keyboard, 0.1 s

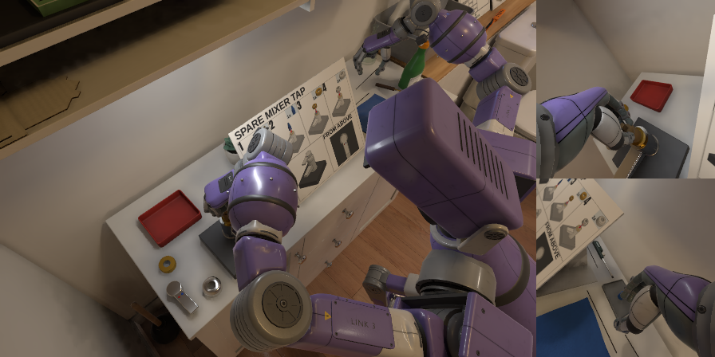R 315 667 890, 0 100 0, -98 0 20, 38, tips 15 20 124, 24 73 126, 7 74 125, -10 40 66. L -110 673 389, 0 100 0, 97 0 23, 11, tips 15 -33 124, 24 -58 125, 6 -61 126, -10 -43 56. Camera 825, -1 82 57, 100 2 0

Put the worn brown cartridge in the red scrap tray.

L> a10 r12 w3 e1 x11 thumb 0 -2 -1 index 0 2 0 middle 0 1 0
